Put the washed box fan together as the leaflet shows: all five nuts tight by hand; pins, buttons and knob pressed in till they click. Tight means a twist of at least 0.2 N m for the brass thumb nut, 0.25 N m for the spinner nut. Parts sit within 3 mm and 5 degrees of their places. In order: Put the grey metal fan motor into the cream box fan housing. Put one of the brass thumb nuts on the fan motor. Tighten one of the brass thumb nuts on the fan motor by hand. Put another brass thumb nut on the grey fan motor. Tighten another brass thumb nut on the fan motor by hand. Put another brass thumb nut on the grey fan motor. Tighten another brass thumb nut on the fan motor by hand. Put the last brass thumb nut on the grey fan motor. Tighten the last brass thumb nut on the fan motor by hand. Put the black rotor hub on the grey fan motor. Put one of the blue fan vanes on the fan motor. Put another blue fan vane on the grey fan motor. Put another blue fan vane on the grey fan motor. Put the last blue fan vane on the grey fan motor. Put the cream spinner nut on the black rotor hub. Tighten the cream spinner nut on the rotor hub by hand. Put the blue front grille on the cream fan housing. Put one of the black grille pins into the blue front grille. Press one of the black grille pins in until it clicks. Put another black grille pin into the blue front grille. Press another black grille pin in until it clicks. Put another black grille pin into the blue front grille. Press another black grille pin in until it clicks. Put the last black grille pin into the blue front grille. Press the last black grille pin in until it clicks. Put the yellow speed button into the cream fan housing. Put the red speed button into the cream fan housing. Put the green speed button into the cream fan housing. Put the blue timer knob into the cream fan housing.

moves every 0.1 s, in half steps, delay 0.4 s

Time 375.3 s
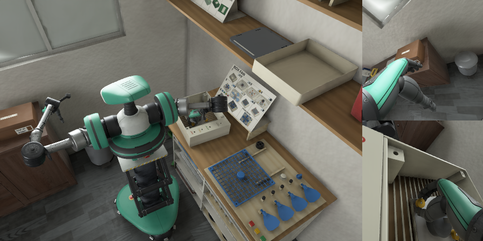C548 R521866568500600500400500495022t513527624i524565626m507564625r491540559l479540554e552758514 L303795522500600499576500435096t515512623i521394624m504394625r487393622l472396602e324749421

R498500500500390498500t501500501l500500503
R498500500500390498500t501502501i500498500m500498501r500500504l500499504
R498500500500388498500t501505499i499496499m500498499l500499502
R498500500500396498500t501502500i500497500m500498500
R498500500500436498500t500504500i500495500m500495500l501500500
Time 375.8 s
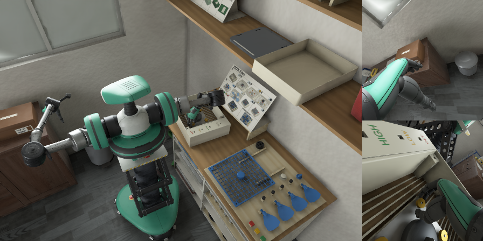C548 R521866568500600501454500411031t514524624i524570626m507570625r490540563l478540558e550763533 L303795522500600499576500435096t515512623i521394624m504394625r487393622l472396602e324749421

hold
R498502500500500498500t500504500i500495500m500495500
R500502500500510500500t500505499i499496499m499498499
R500500500500548500500t501517495i498491497m499493497r500501498l500501498
R500500500500588500500t503527489i497486494m499489494r500500497l500500497
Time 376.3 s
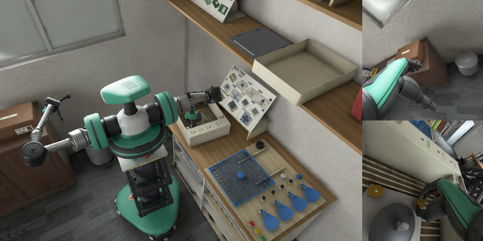C548 R520865568500600500512500401022t515528624i524565626m507565625r490540566l479539559e547765540 L303795522500600499576500435096t515512623i521394624m504394625r487393622l472396602e324749421

R500500500500608500500t505529488i498484494m500488495r500500497l501500497e513490460
R500498500500612502500t505529488i498483494m500488495r500500497l501500498
R500498498500612502500r500500497l501501498
R502498498500612502500r500500497l500500498
R500498498500612502500t506527489m499489495r500500497l500500498e511480424
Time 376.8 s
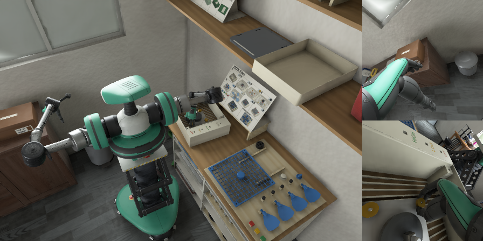C548 R520866569501600500459500409017t514531624i524563625m506562624r490540563l479539557e549764536 L303795522500600499576500435096t515512623i521394624m504394625r487393622l472396602e324749421

R500498498500612500500t506526490i496485495m499489496l500500498
R500498498502612500500t507524491i496486495m499490496r500501497l500501498
R500498496502604500500t505518494i498489496m500493497r500501499
R500498498500564502500t501506498i500496499m500498499r500500501l500500501
Rt499500500i501500500m500501500
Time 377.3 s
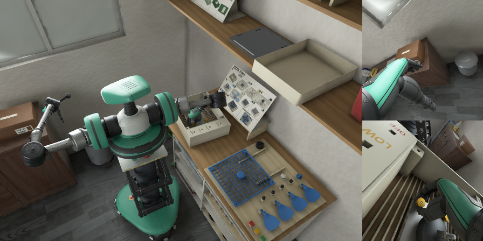C548 R521866569501600499401501489016t513531624i525563625m506562624r490540559l479540553e552758518 L303794522500600499576500435096t515512623i521394624m504394625r487393622l472396602e324749421

R498498498t500499500i500501500m500501500
R498498498502498500500t500499500i500502500m500501500
Rt500498500i500502500m500502500
Rt501495500i500505500m500505500r500500501l500499501
Rt502495500i499504500m500506500r500500502l500500502
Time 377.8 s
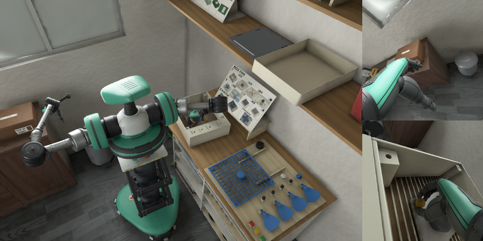C548 R521866568500600499407500537020t512529624i525565626m506564625r490540559l479540553e552755508 L303795522500600499576500435096t515512623i521394624m504394625r487393622l472396602e324749421

Rt502497500m500503500l500500502
Rr500500502
R500500500500502500500r500500502l500500502
R500500500500478500500r500500502
R500500500500432500500m500500501r500500502l500500502
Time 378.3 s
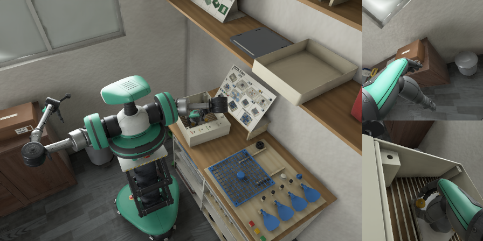C548 R521866568500600500407500537031t514523624i524570626m506570625r490540561l478540555e552755508 L303795522500600499576500435096t515512623i521394624m504394625r487393622l472396602e324749421

R500500504500400498500r500500502
R500500504500388498500r500500502l500500502
R500500502500386498500
R500500500498388498500r500500501l501499501
R498500498498388498500
R498500498500388498500
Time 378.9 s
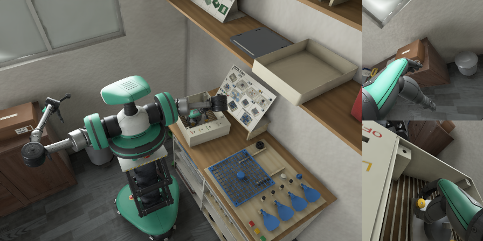C548 R521866568500600501401501485031t514523624i524570626m506569626r490540564l478540558e552760520 L303795522500600499576500435096t515512623i521394624m504394625r487393622l472396602e324749421

R498500500500386498500i500499500m500499500
R500500500500386498500t501506499i499496499m500496498
R500502500498412498500t501501501i500497500m500497500
R500502500498458498500t500505501i500495500m500495500
Rt500502501
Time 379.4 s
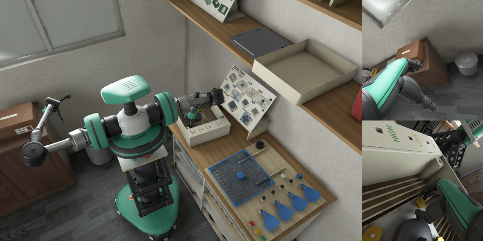C548 R520866568500600501473501404031t514523624i524570626m506569626r491540566l479539559e548764537 L303795522500600499576500435096t515512623i521394624m504394625r487393622l472396602e324749421

R500500500500502500500t500505500i500495500m500495500
R500500500500528500500t501506498i499497499m500497499
R500500500500572500500t502518494i499492497m500492496r499501498l500501498
R500500500500600500500t503528489i498487495m499487493r500500497e514494464
R500498500500610500500t503530488i498486495m499486493r500500497l501500497
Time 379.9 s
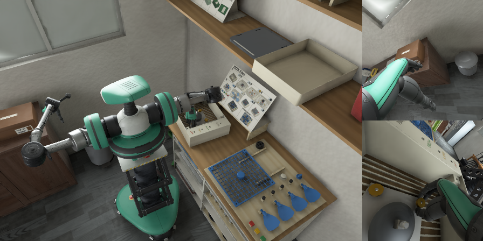C548 R520866568500600500512500401021t515527625i524564626m506564626r491540566l479539559e547765540 L303795522500600499576500435096t515512623i521394624m504394625r487393622l472396602e324749421

R500498500500612502500r500500497l501500498
R500498498500612502500i497486495m500487495r500500497l501500498
R500496498500612502500t505528489r500500497l500500498
R500496498500610502500r500500497l500500498
R498498498502610500500
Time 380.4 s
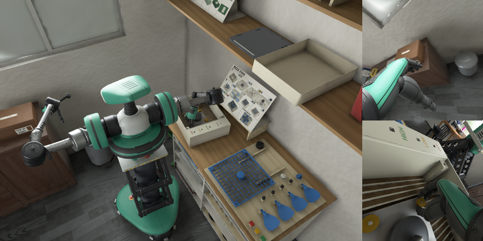C548 R521866569501600499433500426017t514531624i525563625m505562624r490540562l479539556e550763531 L303794522500600499576500435096t515512623i521394624m504394625r487393622l472396602e324749421

R498498498502612500500t505526491i497487496m500488495r500501498l500501498
R498496498500586502500t502514496i498493498m500494498r500500499l500500499
R498496498t499500500i500500499m500501500r500500501l500500501
R498498498502482500500t500499500i500501500
R498498500502430500500t501499500i500502500m500501500
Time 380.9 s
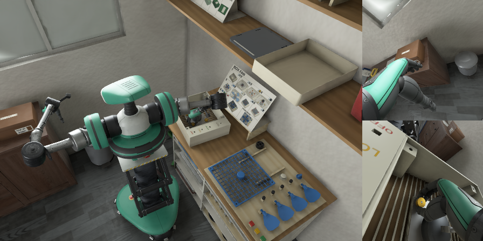C548 R521866568501600499401501510016t514531624i525563625m505562625r490540559l479540554e552756512 L303795522500600499576500435096t515512623i521394624m504394625r487393622l472396602e324749421

R498498500500398500500t501499499i500502500m500502499
R498500500500388500500t500499499i500503500m500502500
R498500500500388498500t500496499i500504500m500505500r500500502l500500502
R500500500500388498500t500496500i499503500m501504500
R500500502500386498500m501503500r500500502
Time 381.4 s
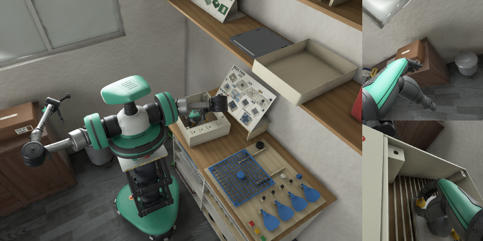C548 R521866568500600500400500505022t514527624i525565625m505564625r491540559l479540554e552758516 L303795522500600499576500435096t515512623i521394624m504394625r487393622l472396602e324749421

R500502500500386498500t501500501r500500502l500500502
R498500500500388498500i500501500r499500505l501499504
R498500500500388498500t501507499i499497500m500497499r499500503l501499502
R498500500500412498500t501515497i499493499m500493498r500501499l500500499
R500500500498458498500t502524492i499488497m500488496r500500497l500500497
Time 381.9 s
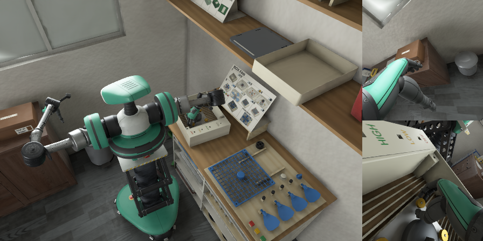C548 R520866568500600501454501411030t515524624i524569625m506569625r491540562l478540556e549763534 L303795522500600499576500435096t515512623i521394624m504394625r487393622l472396602e324749421

Rt499496501i500502501m500499502r500500502l500500501
R500500498t500503500i500499500m500501501r500500502
R500500498500526500500t501515496i499493498m500495498r500501500l500501500
R500500500500570500500t503528490i498487496m499489495r500500497l501500497
R502500498500602500500t503527489i498487496r500500497l501501497e512490466
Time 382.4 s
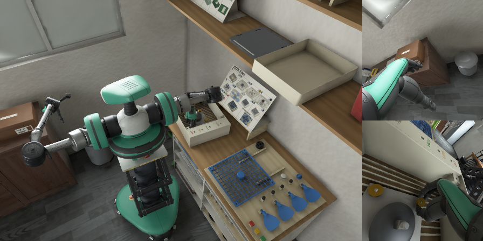C548 R520866569500600500512500401019t516531623i524565625m506564623r490540563l479539557e547765540 L303795522500600499576500435096t515512623i521394624m504394625r487393622l472396602e324749421

R502500498500612500500t504528489i498485496m499488496r500500497l501501498
R502498496500612502500r500500497l500500498e515486444
R502498496500612502500l500500498
R500500496500614502500r500501497l500500498
R500500496500614500500
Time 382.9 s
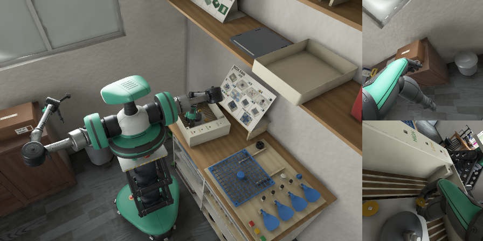C548 R520866569501600500459500409017t514531623i523565625m505562624r490540562l479540556e549763535 L303795522500600499576499435096t515512623i521394624m504394625r487393622l472396602e324749421

R500498496500612500500t505527489i498487495m500491495r500501498l500501498
R500498496500612502500
R500500496500588502500t502514496i499494498m500496498
Rt500499500i500499500m500500501r500500501l500499501
R496498498502484500500i500501500
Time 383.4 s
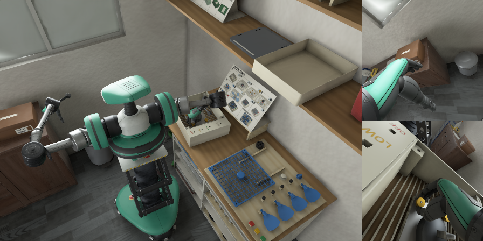C548 R521866569501600499401501489017t514531624i523563625m505562624r490541558l479540553e552757517 L303795522500600499576500435096t515512623i521394624m504394625r487393622l472396602e324749421

R498500500502432500500t501499500i500501500m500501500
R500500500500400500500t501499500i500502500m500502499
R500500502500388500500t500498500i500503500m500503499
R498500502500388500500t500495500i500504500m501505500r500500502l501500502
R498500500500388498500m501505501r500499504l501498503
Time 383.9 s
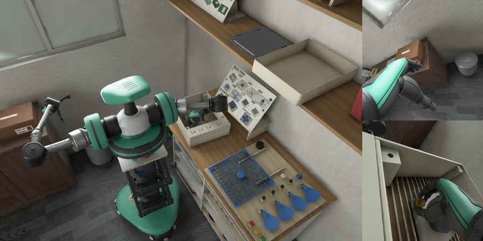C548 R521866568501600500401501515021t514528624i523565625m505563625r490541558l478540553e552757513 L303795522500600499576500435096t515512623i521394624m504394625r487393622l472396602e324749421

R498502500500388498500t501498500m501503501r500499504l501498503
R498504500500388498500i501500500r500499505l500499503
R498506500500388498500r499500503l500500502
R500508502500388498500
R500506502500412498500r500500501l500500501
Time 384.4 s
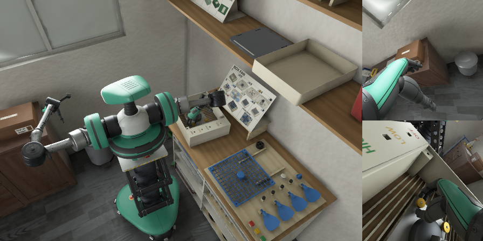C548 R520866568500600501429501430031t514523624i523570625m506569625r490541561l479539555e550762532 L303795522500600499576500435096t515512623i521394624m504394625r487393622l472396602e324749421

R496506500498456498500r500500501l500500501
Rt497498501
Rl500501501
R498506500500498500500t496497501
Rt495497501
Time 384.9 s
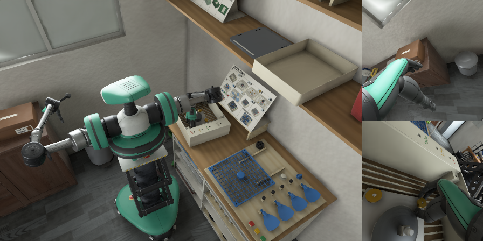C548 R521867569500600501511501401029t517525624i524570625m506570625r490540565l479538558e547765541 L303795522500600499576500435096t515512623i521394624m504394625r487393622l472396602e324749421

Rt494496501
R500502500t496503500i500495500m500495500l501500500
R500494502498502502500t497504500
R502492502498504500500t499505500i500495500m500495500
R502494502500504500500t501505500i500495500m500499500
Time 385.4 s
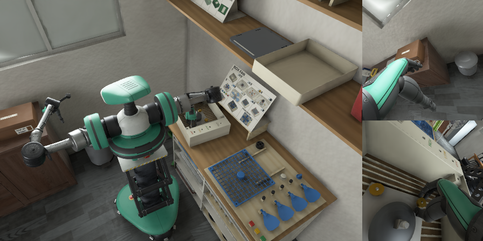C548 R520866569501600501513500401029t517526624i524570625m506570625r490540566l478539559e547766541 L303795522500600499576500435096t515512623i521394624m504394625r487393622l472396602e324749421

R500496500500528500500t501505498i499497499m500497498
R500498500500570500500t502516494i498493497m500491496r500500498l500500498
R500500500500600502500t503524491i498489496m499487495r500500497e512490466
R500498500500610502500t503526490i498487496m499486495r500500497l501500497
R500496500500610502500t503527489i498486495m499485494r500500497
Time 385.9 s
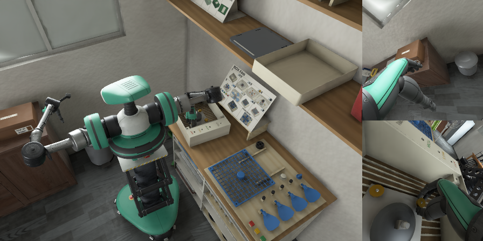C548 R521865569501600500504500400020t514530625i524564626m506566626r490540566l479539559e547765540 L303795522500600499576500435096t515512623i521394624m504394625r487393622l472396602e324749421

R500496498500610502500m500486494r500500497l501501498e514482436
R500496500500612502500r500500497l500500498
R498496500500612502500r500500497l500500498
R498496500500610500500
R498496500502610500500m500487494r500501497l500501498
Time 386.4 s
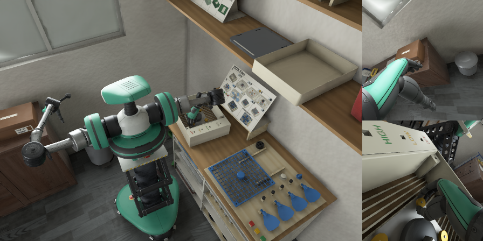C548 R521866569501600499413500450016t515532623i525563625m505564625r490540561l479540555e551761528 L303794522500600499576500435096t515512623i521394624m504394625r487393622l472396602e324749421

R498496500502584500500t501513496i498493498m500493498r500500499l500500499
Rt500501500i500501500m500500501r500500501l500500501
R498496502502482500500t500499500m500501500
R498498502502430500500i500502500m500502500
R500500502500398500500t500500499i500502500m500502499
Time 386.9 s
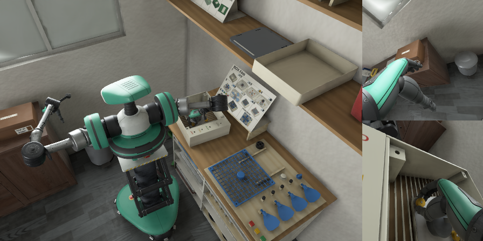C548 R521866568501600499406501534017t515532624i525563625m506564625r490540558l478540553e552755509 L303795522500600499576500435096t515512623i521394624m504394625r487393622l472396602e324749421

R500500502500386500500t499499499i500503500m500503499
R500500502498386500500t499496500i500503500m500503500r500500502l500500502
R500502500498386498500t499495500i499503500r500500504l501499504
R500502500500386498500m501502500r500500504l501499504
R502500500500386498500t500499500m501501500r500501503
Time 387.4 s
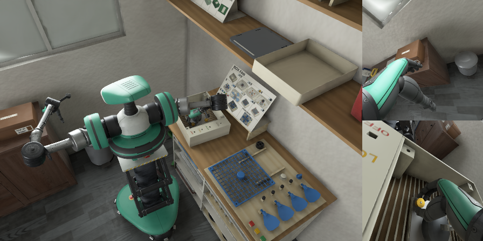C548 R521865569500600501406500465024t515528624i525567625m506567625r490540559l478540554e552759520 L303795522500600499576500435096t515512623i521394624m504394625r487393622l472396602e324749421

R502500500500386498500t501503500i499499500m500499500r500500503l500500502
R500500500500386496500t501510499i499496500m500495499r500500501l500501500
R500500500498410496500t502517496i499492498m500491497r500500497l500500498
R500500500498456498500t503525492i499487497m500488496r500500497l501500497
Rt503526490i498487496m499488495r500500497l501500497
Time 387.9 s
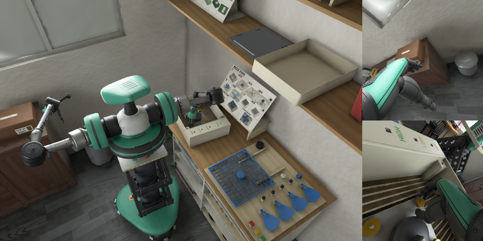C548 R521865569499600501472501404030t515525624i524569625m506569625r490540565l479539559e548764536 L303795522500600499576500435096t515512623i521394624m504394625r487393622l472396602e324749421

R502500500500500498500t502526490i498487496m499488496r500500497
R504500500500526498500i498486496m499488496l500500498
R502500498500570500500r500500497l500500498e509494477
R502500498500600502500t503526489l500501498
R502500498500612502500
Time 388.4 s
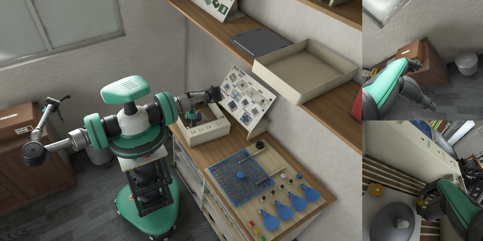C548 R520865569501600500510500400018t515532623i523565625m506564624r490540561l479539555e547765540 L303795522500600499576500435096t515512623i521394624m504394625r487393622l472396602e324749421

R502500498500614500500r499501498l500501498e514484448
R502500498500612500500
R500500498500612502500
R500500498500612502500r500501499l500501499
R500498498500612502500e504480419
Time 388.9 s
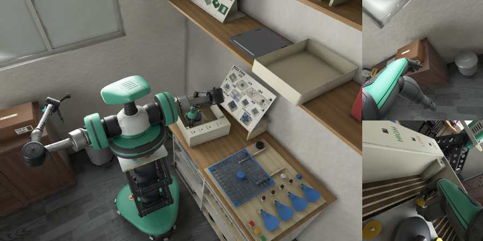C548 R521865569501600500433501426017t515532623i524565625m505563624r490540558l479540552e550762531 L303794522500600499576500435096t515512623i521394624m504394625r487393622l472396602e324749421

R498498498502614502500
R498498500502588502500t502514496i499493498m500494498
R498498500t499500500i499500500m500500501
R498500502500484500500t500499500i500501500m500501500
R498500502500430500500t500499500i500502500m500502500
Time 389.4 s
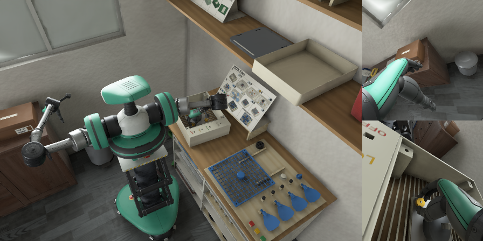C548 R521866568501600499402501520017t515532623i524565625m505563624r490542556l478542551e552756512 L303795522500600499576500435096t515512623i521394624m504394625r487393622l472396602e324749421

R498500502500400500500t500499500i500502500
R500500502500390500500t500499500i500503500m500503500
R500500500500388498500t500498499
R500500500500386498500i500501500
R500500500500386498500t500498500m500501500r500499502l501498502
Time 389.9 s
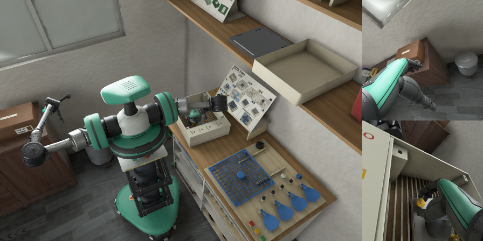C548 R521865569500600500400500495023t515528624i524567625m505565625r490542556l478542551e552758516 L303795522500600499576500435096t515512623i521394624m504394625r487393622l472396602e324749421

R500500500500388498500t500498501m501502500r500499506l501498503
R500500500500388498500m501500500r500499509l501498508
R500500500498388498500t501506499i500497499m501497499r500500506l500499506
R498500500498412498500t500503500i500496500m501496500r500500504l500500504
R498500500500458498500t500503501m500496501
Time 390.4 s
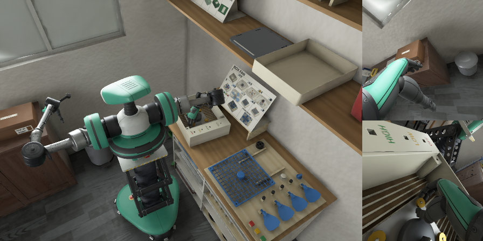C548 R521865569500600501463501407029t515525624i523569625m506569625r490540560l479540554e549763534 L303795522500600499576500435096t515512623i521394624m504394625r487393622l472396602e324749421

Rt500501501i500497501m500502501
Rt500503500i500501500
R502502502500526500500t500502500i500499500m500498500
R502502500500570500500t501510497i499495498m500492498r500500498l500500499
R500500498500602500500t501513496i499492498m500491497r500500497l501500497e512492466
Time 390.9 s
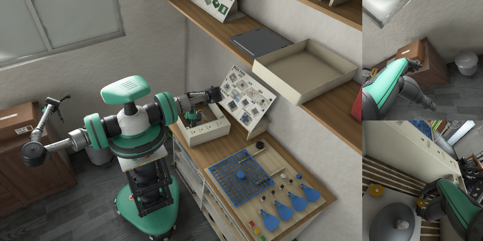C548 R520865569500600500512500401022t515529624i524565626m506567626r490540566l479539559e547765540 L303795522500600499576500435096t515512623i521394624m504394625r487393622l472396602e324749421

R500498500500612502500t502516495i499492498m500491496r500500497
R500498500500612502500t502519494i499491498m499490496r500500497l501501497
R500498500500612502500t502521493i498490497m499489496r500500497
R500498500500612502500t503524491i498488496m499487495r500500497l500500498e512478430
R500498500500610502500t503525490i498487496r500500497l500500498
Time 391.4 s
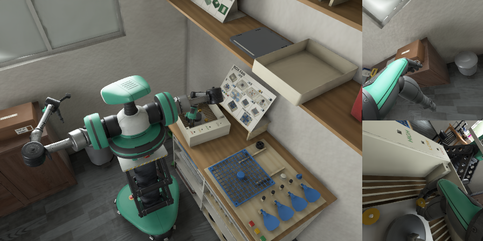C548 R521866569501600500441500420018t515531624i524564625m507565625r490540563l479539556e549763534 L303795522500600499576500435096t515512623i521394624m504394625r487393622l472396602e324749421

R498498500502610502500t503527489i498486495m500487494l500500498
R498498500502610500500i497486495r500501497l500501498
R498496500500584500500t501514496i498493498m500494498r500500499l500500499
R498496500500538502500t500501500i500501500m499500500r500500501l500500501
R498498502t500499500i500501500m500501500
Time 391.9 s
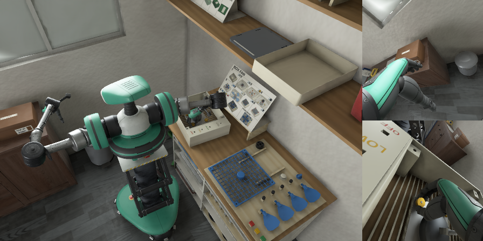C548 R521866568501600500401501511016t515532624i525563625m506563625r490540559l479540553e552757516 L303794522500600499576500435096t515512623i521394624m504394625r487393622l472396602e324749421

R500498502502498500500i500502500m500502500
Rt500500499i500502500m500503500
R500500500t500499499i500503500m500503500
Rt500497500i500504500m500503500
Rt500497500i500502500
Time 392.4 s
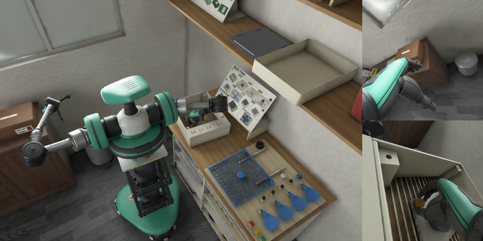C548 R521865568500600500407500537021t515528625i525566625m505565625r490540559l479540553e552755509 L303795522500600499576500435096t515512623i521394624m504394625r487393622l472396602e324749421

R500500498r500500501l500499501
R500500496500502500500i499500500m500501500r500500503l501499502
R499500494500478500500t500499500m501501500r500500504l501498503
R500498496500432500500r500500504
R500500502500398498500l500500502
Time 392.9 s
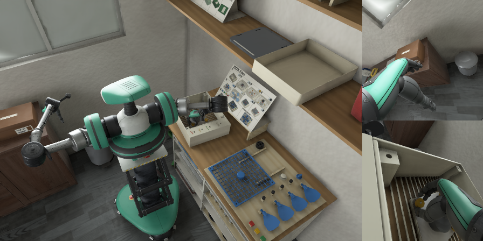C548 R521866568500600500407500536028t515525624i525569625m505569625r490540560l479540554e552755509 L303795522500600499576500435096t515512623i521394624m504394625r487393622l472396602e324749421

R500500504500388498500t500499500r500500502
R500500502498388500500r500500502l500500501
R500500500498388500500l500500502
R500500500500386498500
R500500500500386498500
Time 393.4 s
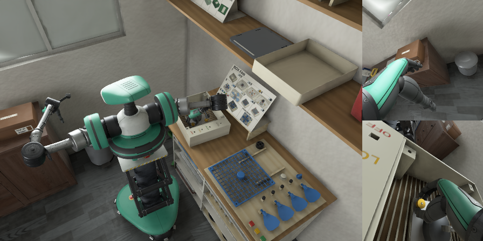C548 R521865568500600501406500465030t515524624i524569625m506570625r490540565l479539558e552759520 L303795522500600499576500435096t515512623i521394624m504394625r487393622l472396602e324749421

R498500500500388498500t500501500m500499500
R498500502500388498500t501509499i499496500m500496499r500500498l500501499
R498500502500412498500t500504500i500496500m500495500r499500500l500501500
R500500500500458498500t500498500i500495500m500496500
Ri500495500m500496500r500500501l500500501
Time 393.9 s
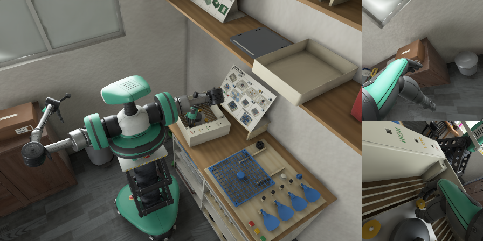C548 R521865568500600500473500404030t515524624i524569625m506569625r490540566l479539559e548764536 L303795522500600499576500435096t515512623i521394624m504394625r487393622l472396602e324749421

Rt499499500i500498500m500498500
R500500500500526500500t500512498i499496499m500496499r500500499l500500499
R500500500500570500500t502524493i499491496m499491496r500500497l501500497
R502500500498602500500t503530489i498487495m499487494e512492466
R502500498498610500500t504528490r500500497l501501497
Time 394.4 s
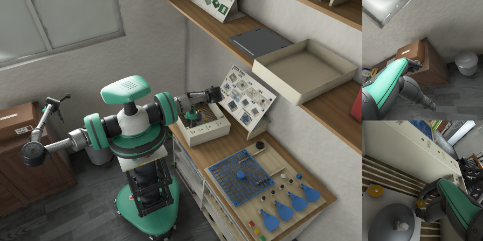C548 R520865568500600500510500400023t515525624i524563625m506563625r490540566l478539560e547765540 L303795522500600499576500435096t515512623i521394624m504394625r487393622l472396602e324749421

R500498498500612502500t505528489i498486495m500486494r500500497
R502498496500612502500m500487494r500500497l500500498
R502498496500612502500r500500497l500500498e511480428
R502498496500612500500l500500498
R502498496500614500500r500501497l500501498
